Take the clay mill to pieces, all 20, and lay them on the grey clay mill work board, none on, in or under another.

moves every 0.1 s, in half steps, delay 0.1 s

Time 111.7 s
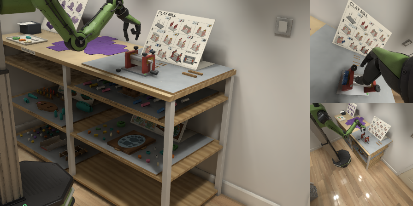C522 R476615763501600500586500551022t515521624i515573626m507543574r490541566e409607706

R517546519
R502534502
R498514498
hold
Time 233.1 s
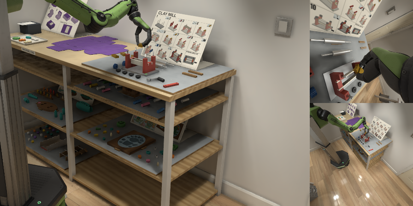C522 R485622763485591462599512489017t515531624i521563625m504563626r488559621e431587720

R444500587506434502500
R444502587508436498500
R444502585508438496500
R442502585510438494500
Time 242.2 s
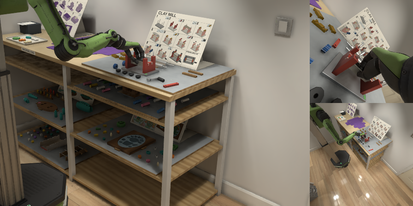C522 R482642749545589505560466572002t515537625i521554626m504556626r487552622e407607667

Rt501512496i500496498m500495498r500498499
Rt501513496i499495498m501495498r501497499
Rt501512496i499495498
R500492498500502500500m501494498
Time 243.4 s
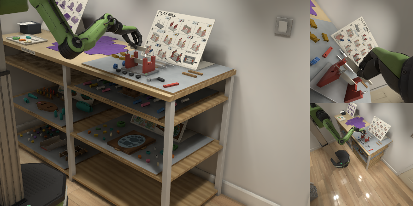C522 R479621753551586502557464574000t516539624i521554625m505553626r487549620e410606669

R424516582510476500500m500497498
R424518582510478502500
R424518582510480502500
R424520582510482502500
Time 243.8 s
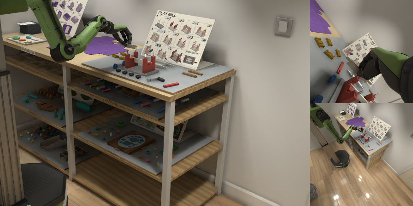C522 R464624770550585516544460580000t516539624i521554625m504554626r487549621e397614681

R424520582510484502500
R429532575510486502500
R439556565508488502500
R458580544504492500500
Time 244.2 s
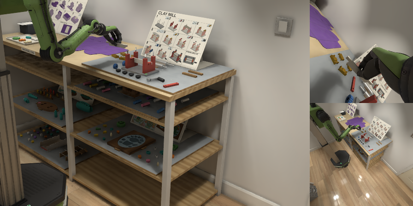C522 R449629787546584527534454582000t516539624i521554625m504554625r487549621e381619694

R479594521
R492588504
R496566500
R498538500
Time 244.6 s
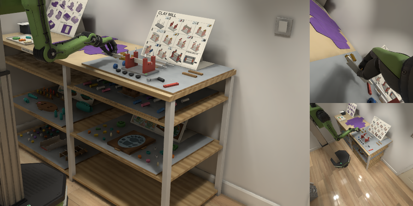C522 R443646793545584531531453583000t516539624i521554625m504554625r487549621e374620697

hold
hold
hold
hold
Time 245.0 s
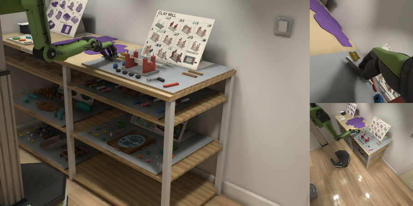C522 R443651793545584531531453582000t516539624i521554626m504553625r487549621e374620697

hold
Rt500506498i500497499m500499500
Rt501500500i500499500m500499500
Rt500498500i500502500m500502500r500502500
R500500500500500500500t500497500i500503500m500503500r500503500
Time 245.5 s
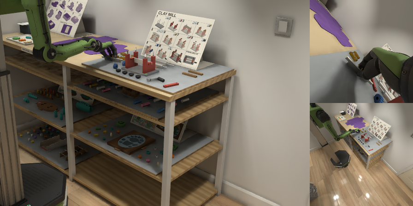C522 R443651793545584531531453582001t516538625i521554626m504554626r487549621e374620697

Rt500497500i500504500m500504500r500505500
Rt499493500i500508500m500508500r500510500
Rt499489500i500513500m500513500r500516501
Rr500515501
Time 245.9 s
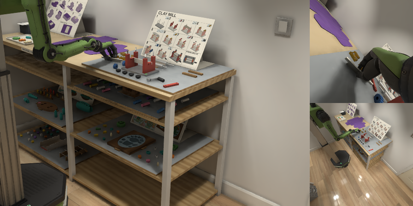C522 R443651793545584531531453582010t516534625i521559626m504559626r487555620e374620697

Ri500506500
Rt500497500
Rt500497500
Rt500497500
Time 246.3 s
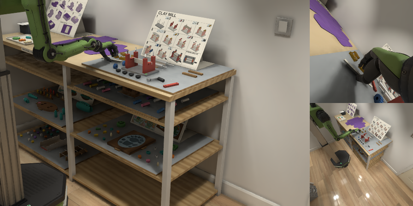C522 R443651793545584531531453582028t515526624i521569626m504569626r487570621e374620697

Rt500497500
Rt500497501
R498500498t500497501
R498500494t500496501
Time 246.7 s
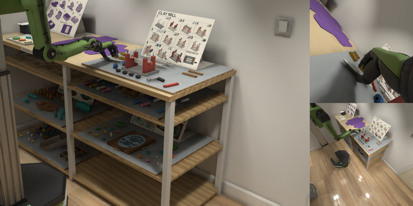C522 R443651793545584531531453582029t515525624i521569626m504570626r487570621e374620697

R496496490
R495490486
R495478486t500497500
R498460490t500501500
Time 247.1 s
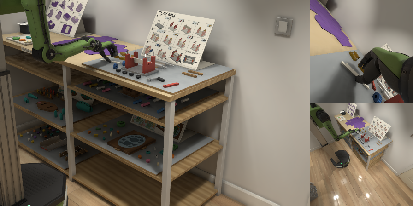C522 R442650791545584531531453582032t515522625i521569626m504570626r487570621e373620695

R506442490500502500500t500502500
R519428483498504500500
R541432470496506498500
R562448455494510498500
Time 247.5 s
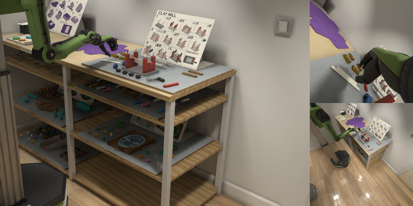C522 R444639788546584530532453582031t515523625i521569626m504570626r487570621e375620693

R577462442492512498500
R583464436492516498500
R583464438492516498500
R581464438492518498500
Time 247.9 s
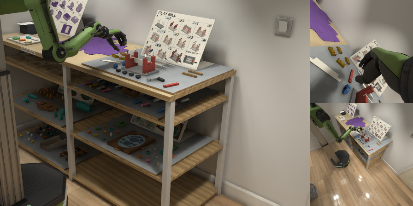C522 R458630777549585521539457582031t515524625i521569626m504570626r487570621e390617685

R583464438492520498500
R585466438492524500500
R581484440492524502500
R573514445494522504500
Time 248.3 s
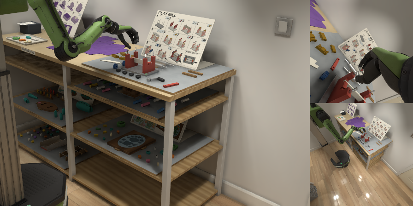C522 R475623763551585509550461577031t515524625i521569626m504570626r487570621e406610677

R556536457496516504500
R531546477498508504500
R510536492500502502500
R502518498
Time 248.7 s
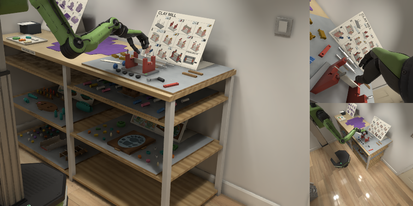C522 R487629754549587501560466572031t515524625i521569626m504570626r487570621e411606674

R500504500500500500500
R500500500
hold
R500512500
R500534500502498502500
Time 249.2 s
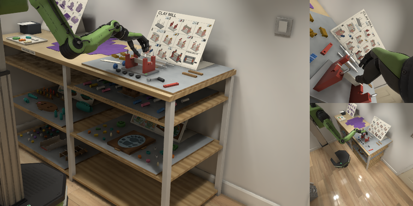C522 R487631754548588501560466572031t515524625i521569626m504570626r487570621e411607674

R498550500502498504500
R500552500504498504500
R500540500
hold
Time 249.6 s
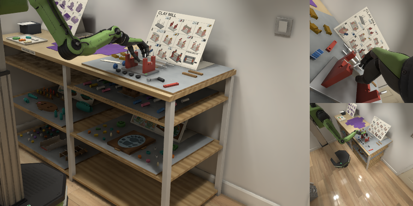C522 R487640754546589503560466572031t515524625i521569626m504570626r487570621e408608674

R498504500
R498500500500500500500
hold
Rt500507500i500494500m500494500r500495500
hold
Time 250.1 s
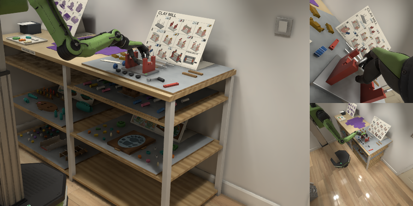C522 R487642754546589504560466572031t515524625i521569626m504570626r487570621e408608674

Rt500507500i500494500m500494500r500495500
Rt500506500i500494500m500494500r500495500
Rt500506500i500494500m500494500r500495500
Rt500506499i500494499m500494499r500495500
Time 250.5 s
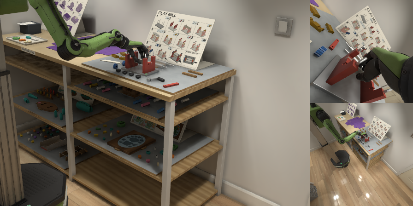C522 R487642754546589504560466572015t515532625i521562626m504562626r487564621e408608674

Rt500506499i500493499m500494499r500495500
Rt500505500m500495500r500495500
Rt500504500i500496500m499500500r500495500
Rt500502499i499500500m500499499r500493500
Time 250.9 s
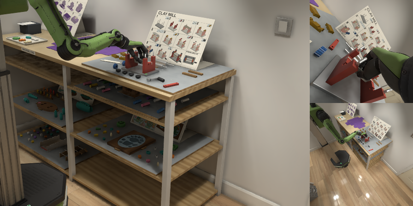C522 R487642754546589504560466572002t515538625i521555625m504556626r487557622e408608674

Rt501506497i499498498m500498498
Rt501510496i499495498m500496498
R500492498t501511496i500494498r500498500
R500476498498502498500
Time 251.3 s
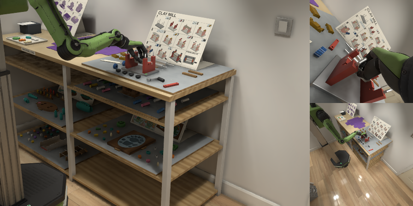C522 R487642754546589504560466572001t515539624i521554625m504556625r487553622e408608674

R500452500496502496500m501496499r501498499
R500426502496502494500
R490414506496500492500t500509497
R478420511494496492500i499494497r500499500
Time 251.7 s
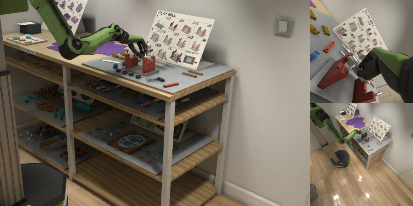C522 R487633754548588502560466572000t516540624i521554625m504555625r488550621e410607673

R457448520496488492500
R428490535500478494500
R408522542502472496500
R402530545504472496500
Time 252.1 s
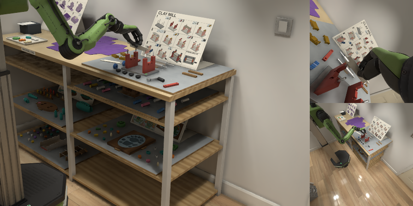C522 R478622758553585504552465578000t515540624i521554625m505555626r488549622e408608674

R402530545508476498500
R402532545510480502500
R402532545510482504500
R402532545510484504500
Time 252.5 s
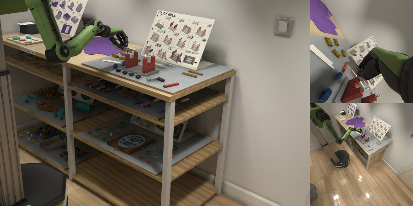C522 R458628768552584517537460584000t515540624i521554625m505555626r488549621e392616676

R402534545512488505500
R404536545512490505500
R422552536508494506500
R453574522
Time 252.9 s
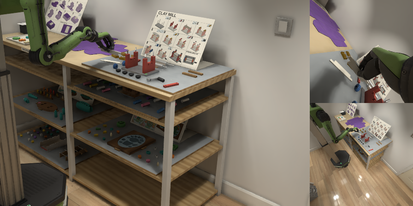C522 R438635777548583528530454584000t515540624i521554625m505555626r488549621e371620683

R480578509502500502500
R494562502
R498536502
R498514502
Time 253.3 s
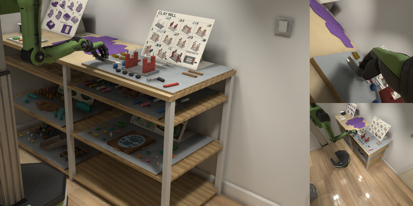C522 R432650780546583531530453583000t515540624i521554625m505555625r488549621e363620684

hold
hold
hold
R498502502t500504499i500497499m500498499
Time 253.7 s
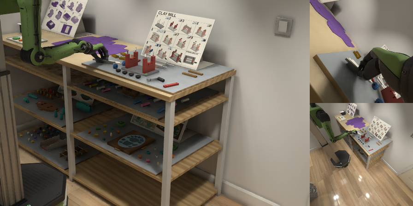C522 R432651780546583531529453583000t515540624i521554625m505555625r488549621e363620684

Rt499500500i500500501m500500501
R500502502t500499500i500502500m500502500r500502500
Rt500498500i500503500m500503500r500504500
R500502502t500496499i500504499m500504499r500505500
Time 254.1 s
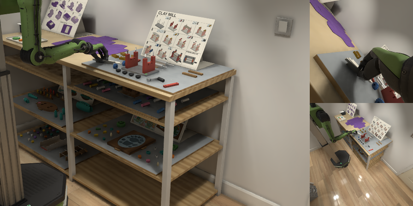C522 R432651780546583531530453583002t515538624i521555625m505556626r488549621e363620684

R498500502500500500500t500492500i500508500m500508500r500509500
R498500502t500484500i500516500m500515500r500522501
Rt500478501i500522501m500519500r500532500
Rt500473500i500526500m500522500r500529500
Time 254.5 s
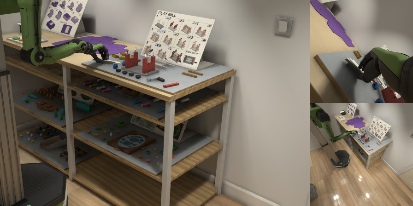C522 R432651780546583531530453583020t515530624i521565625m504565625r488561621e363620685

R500502498t501464499i500526500m500526500r500526500
Rt502457495i500521500m500526500r500522500
Rt502457493r500515500
Rt503462491i500506499
